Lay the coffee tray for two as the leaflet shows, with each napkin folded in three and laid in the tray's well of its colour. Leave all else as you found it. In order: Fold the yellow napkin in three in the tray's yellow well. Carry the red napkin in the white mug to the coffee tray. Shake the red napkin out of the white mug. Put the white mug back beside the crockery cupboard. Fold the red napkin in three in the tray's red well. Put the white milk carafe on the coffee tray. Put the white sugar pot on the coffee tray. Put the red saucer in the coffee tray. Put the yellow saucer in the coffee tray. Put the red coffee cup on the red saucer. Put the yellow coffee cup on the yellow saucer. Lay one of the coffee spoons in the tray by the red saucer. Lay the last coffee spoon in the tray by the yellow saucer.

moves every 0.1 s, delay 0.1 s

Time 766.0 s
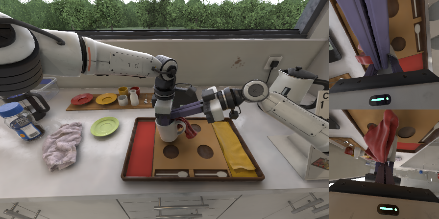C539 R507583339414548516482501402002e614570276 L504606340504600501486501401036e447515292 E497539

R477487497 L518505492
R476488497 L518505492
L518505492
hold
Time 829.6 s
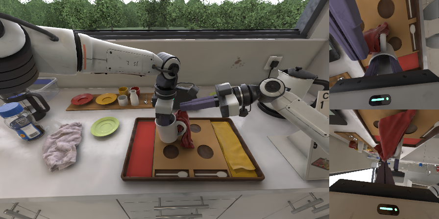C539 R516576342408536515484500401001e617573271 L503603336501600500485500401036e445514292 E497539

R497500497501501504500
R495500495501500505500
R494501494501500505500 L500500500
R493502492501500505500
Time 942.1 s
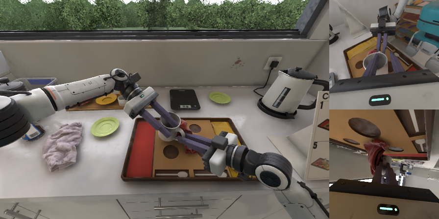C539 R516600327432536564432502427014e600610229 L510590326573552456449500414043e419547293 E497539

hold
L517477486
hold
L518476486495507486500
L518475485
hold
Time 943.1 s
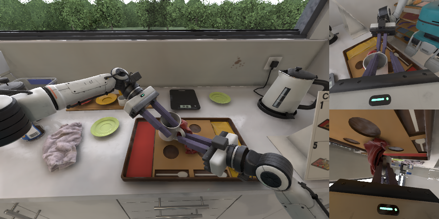C539 R516599327432536564432502427014e600610229 L510589325573552455448500415043e419546293 E497539

L514484488496506487500
L513485489496506488500
L513487490
L512488491497506489500
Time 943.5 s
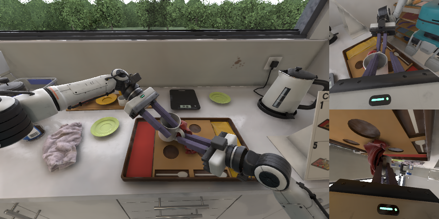C539 R516601327432536564432502427014e600610229 L510591326573552455447500415042e420547294 E497539

hold
hold
hold
L511487490
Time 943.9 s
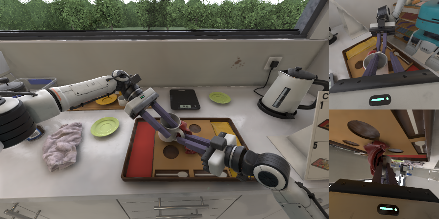C539 R516601327432537564432502427014e599610229 L509591326573552454447500415042e421548294 E497539

L510489491497504491500
L509491492
L508492493498504492500
L507493494
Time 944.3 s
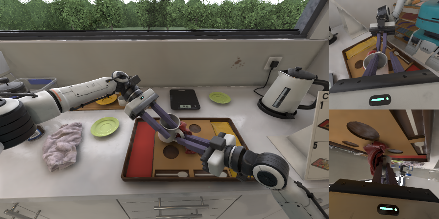C539 R516602327432538563432501426014e599610229 L509592326573551454447501415042e421548294 E497539

L507494495498504493500
L507493495
hold
hold
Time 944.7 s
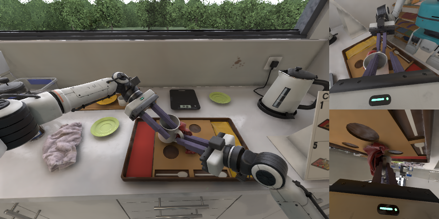C539 R516603327433539563432501427014e599610230 L509593326573551454446502416042e421549294 E497539

L507491494
L507491495
L507492496
L507492497
hold
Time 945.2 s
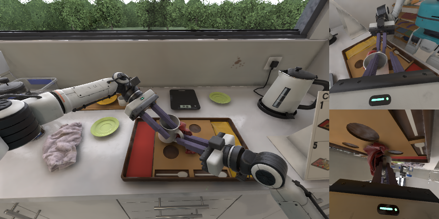C539 R516603327433539563432501427014e599610230 L509593327573550453445502416042e423549294 E497539

hold
hold
L508491497
hold
L508491498
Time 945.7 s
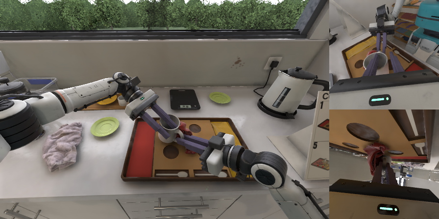C539 R516603328433539563432501427014e599610230 L509593327573550453445501417042e423549294 E497539

hold
hold
hold
L507491498
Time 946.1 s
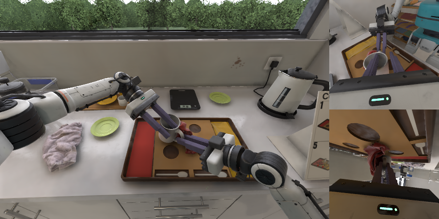C539 R516603328433539563432501427014e599610230 L509593327572550453445501417042e424550295 E497539

L508492499
hold
L508492499
hold
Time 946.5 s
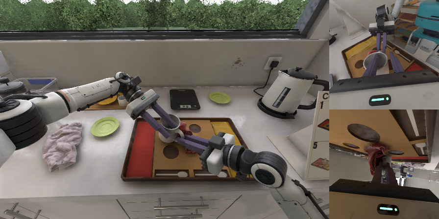C539 R516603328433539563432501427014e599610230 L509594328572550452444501417041e425550295 E497539

hold
L508491499
L508491500
L508491501
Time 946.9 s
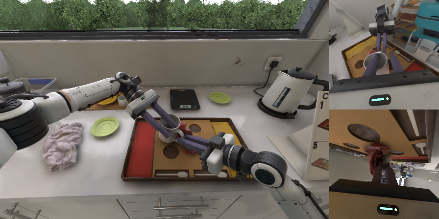C539 R516603328433539563431501427014e599610230 L510594328572550452444501417041e426550295 E497539

L508491501
hold
hold
L508490501
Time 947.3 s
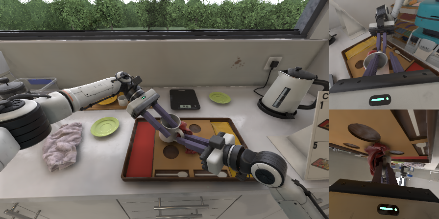C539 R516603328433539563431500427014e599610230 L510594328572550451443501418041e427550295 E497539

hold
L509490502
L509490502
hold
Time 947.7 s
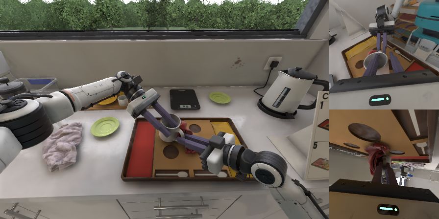C539 R516603328433539564431500428014e599610230 L510594329571550451443501418041e429550295 E497539

hold
L509490502499497494500
L509490502499494494500
L510490502500492494500
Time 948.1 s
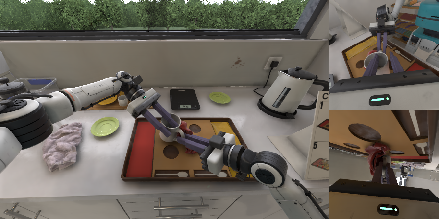C539 R516603328433539563432500427014e599610230 L510594329573550453445501416041e426550295 E497539

L510490502500493493500
L510489502499495493500
hold
hold
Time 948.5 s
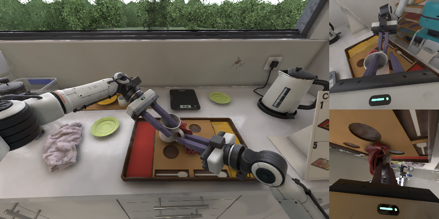C539 R516603328433539563432501427014e599610230 L511594329575550457449502414041e422550294 E497539

hold
L509490502499495493500
L510490503499493493500
L510489503499492493500
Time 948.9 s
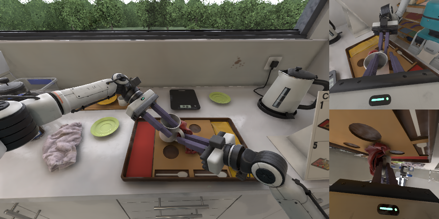C539 R516603328433539563432501427014e599610230 L511594329577550459452502412041e420550293 E497539

L510489503500492493500
L508493501500494495500
L504497500
hold
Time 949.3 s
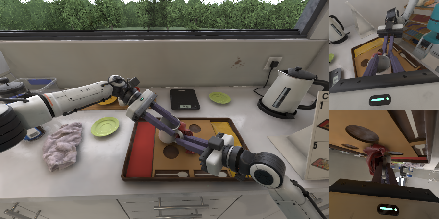C539 R515604328433539563432500427014e599610230 L513591330582547466460504409042e415550292 E497539

hold
hold
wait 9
L502497500
L500495500
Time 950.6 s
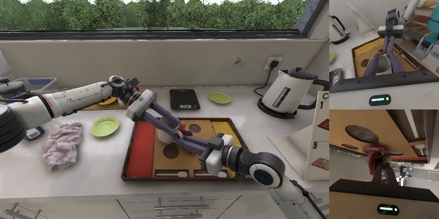C539 R515604328432539563432500427014e599610230 L513591330582546466460504408042e415550292 E497539

L498492499
L496491498
L494494499502500504500
L494497499505501510500
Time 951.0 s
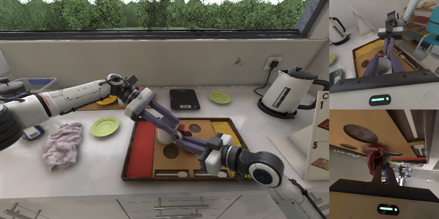C539 R515604327432540561433500426014e599610231 L511588329582546466460504408042e413548291 E497539

L495500499507501513500
L496501499507501514500e503473501
L495501499507501514500e505472501
L496501500507500514500
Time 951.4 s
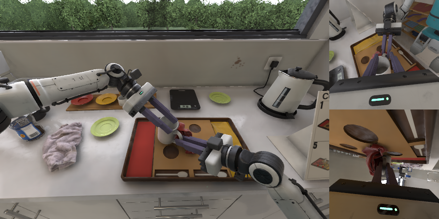C539 R514605327432540561433500426014e599611231 L509588329571564470458505410042e414537292 E497539

L496501499507500514500
L495500499507501514500
L495500500507501514500
L495500499506501514500
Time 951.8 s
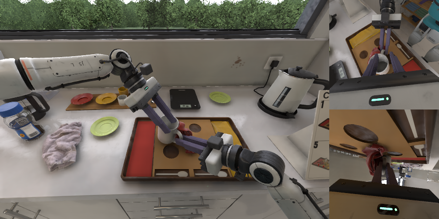C539 R513602328432540562433500426014e597608232 L506586330555580478456505411042e416523293 E497539

L495500499506500514500
L495500499506500513500
L496500500505501509500
L498500500503501506500
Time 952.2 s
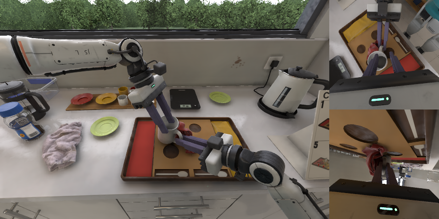C539 R513602328432540562433500426014e597608232 L504586330538591485454505411042e421516292 E497539

hold
hold
L499500500
hold
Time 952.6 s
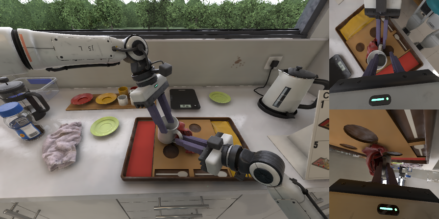C539 R513602328432540562433500426014e597608232 L504586330535593487454505412042e422515292 E497539

hold
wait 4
L502499502
L503497504500500500524
L503497504
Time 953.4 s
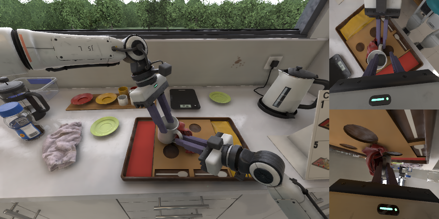C539 R513602328432540562433500426014e597608232 L504586330535593487454505412042e423515292 E497539

L502497504
L502498502
L501499501
hold
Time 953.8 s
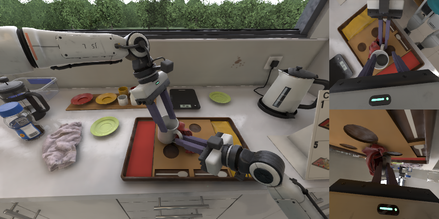C539 R513602328432540562433500426014e597608232 L505585332535593487454505412066e424515292 E497539

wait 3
L500500500501499501496
L500501499501497503492
L501501499502495505500
L502502499503493507488
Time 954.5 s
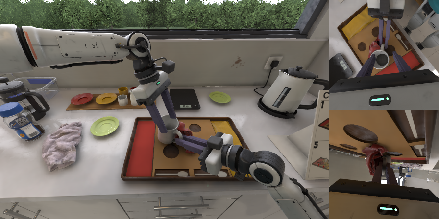C539 R513602328432540562433500426014e597608232 L505585332532594489456504410066e425513292 E497539

L502502499503492509500
L502502499503492509496
L502503498503492509500
L502502498503492509492
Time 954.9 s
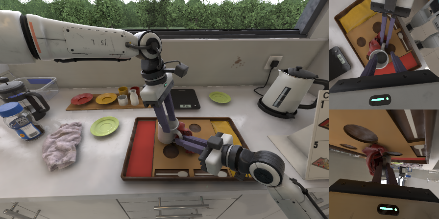C539 R513602328432540562433500426014e597608232 L506586331521598496467504406050e432507291 E497539

L502502498503492509500
L502503499503492509500
L501506499503495508500
L501508499502497507500
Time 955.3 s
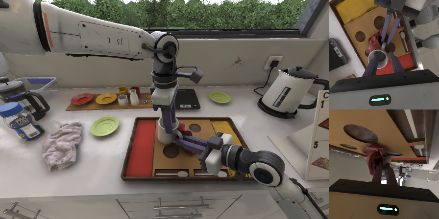C539 R513602328432540562433500426014e597608232 L507588331508600503478504403042e440503289 E497539

L501509500502499506500
L502509500501500504500
L502508500501500503500
L500505500
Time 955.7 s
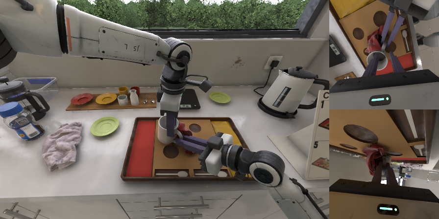C539 R513602328432540562433500426014e597608232 L507592331500600505479505402042e446504289 E497539

L500502500500500501500
L500501500
hold
hold
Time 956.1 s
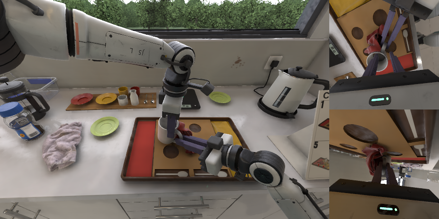C539 R513602328432540562433500426014e597608232 L507593331498600505479504402042e447505289 E497539

L501500499
L503500499
hold
hold
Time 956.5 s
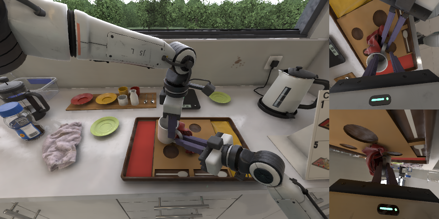C539 R513602328432540562433500426014e597608232 L508593331498600505479505402042e447505289 E497539

hold
L502500500
L503500500
L503500499
hold
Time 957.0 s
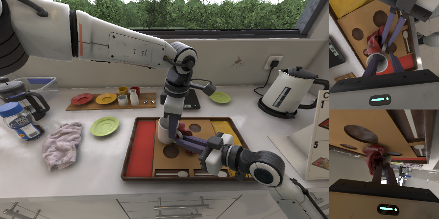C539 R514602328432540562433500426014e597608231 L508593331498600505479504402042e448505289 E497539

hold
L503500499
L504500499
hold
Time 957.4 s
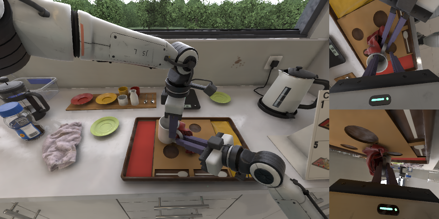C539 R514602328433540562432500426014e597608231 L509593331497600505479505402042e448505289 E497539

L504500498
hold
hold
L502500498500504499500
L501500498499507499500
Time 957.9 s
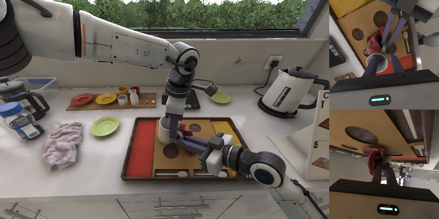C539 R514602328433540562432500427014e597608231 L509593331497600505479505402042e448505289 E497539

L500500497499509499500
L501500497499509500500
hold
hold
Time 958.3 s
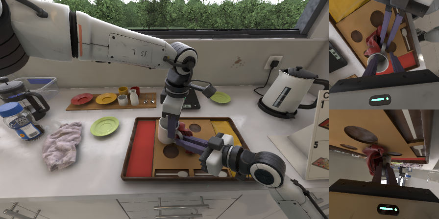C539 R514602328432540562433500426014e597608231 L508593331497600505468504405043e448505290 E497539

L502500496499505499500
L501500496499508499500
L500500495498509499500
L501501495498509500500
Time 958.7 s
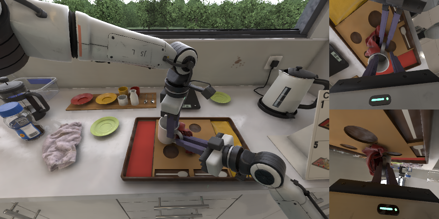C539 R514602328432540562433500426014e597608231 L507593331497600506462504407043e446505290 E497539

hold
hold
hold
L502500495499502499500
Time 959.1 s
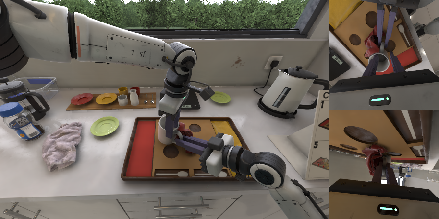C539 R514602328432540562433500426014e597608231 L507593330497600505458504410043e446506290 E497539

L501500496498505499500
L501500496498508499500
L500501496498509500500
L500501496498509500500
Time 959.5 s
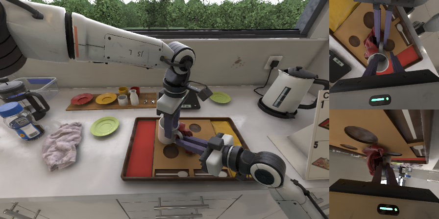C539 R514602328432540562433500426014e597608231 L506593330497600505450503413042e445506290 E497539

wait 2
L503500497
hold
L503500497499502499500
L502501497499505499500
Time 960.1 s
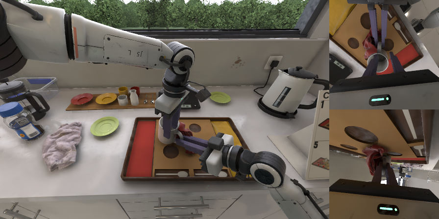C539 R514602328432540562433500426014e597608231 L506593330497600504447502415042e445506290 E497539

L501501497499507499500
L500500497499508499500
L500500498499508500500
L501500498499506500500
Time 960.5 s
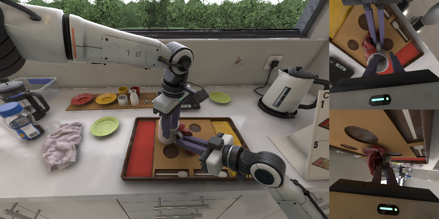C539 R514602328432540562433500426014e597608231 L505593330497600504439502421042e444507291 E497539

hold
hold
hold
L502501496
L501500495
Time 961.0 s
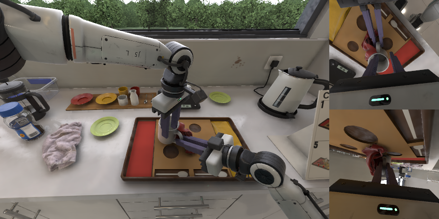C539 R514602328432540562433500426014e597608231 L505593330497600504437501422042e444507291 E497539

L501500494
hold
hold
hold
L501500494
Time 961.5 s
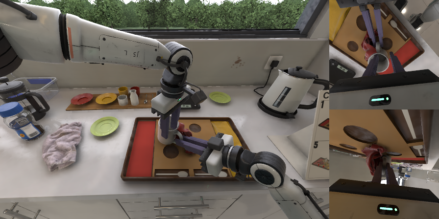C539 R513602328432540561433500426014e598608231 L505593329497600505437502422043e443506291 E497539

hold
L501500494
L501500494
hold
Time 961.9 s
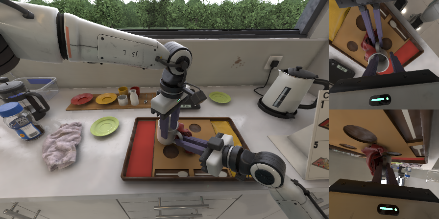C539 R513602328432540561434501425014e598608231 L504593329497600505437502422043e442506290 E497539

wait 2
L501500494
hold
L500500493
hold
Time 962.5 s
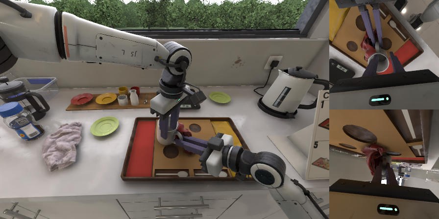C539 R513602328431539561434501425014e598608231 L504593328497600505437502422043e442505290 E497539

L501500494
hold
hold
L502501495497501499500
L502501496497501498500
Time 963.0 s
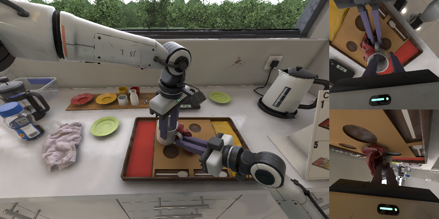C539 R513602327431539561434501425014e598608231 L504593328497600505437502422043e442506290 E497539

L501501498496501497500
L501501500495500496500
L500501501494499495500
L500501503494499495500
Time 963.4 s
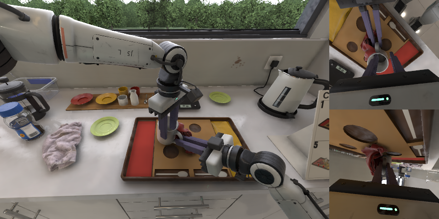C539 R513602328432540561433501426014e597608231 L504593329502600500438501422042e439508292 E497539

L499501504495499495500
L499501505496499495500
L500501503494499493500
L501501501493499491500
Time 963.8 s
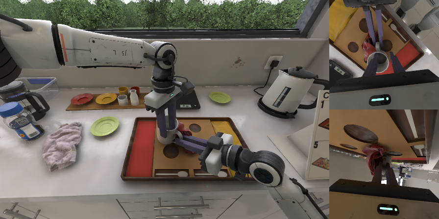C539 R513602328432540562433500426014e597608232 L504593330510599492439500421042e436513293 E497539

L501502501492499489500
L502502500491500488500
L501503499491500488500
L501502499491500488500
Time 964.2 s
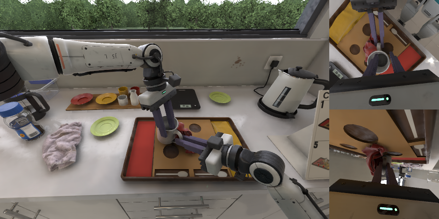C539 R513602328432540562433500426014e597608232 L505594331526594479440499420042e430521295 E497539

L501501499490500488500
L502501499490500487500
L502501499491500487500
L501501500491499488500
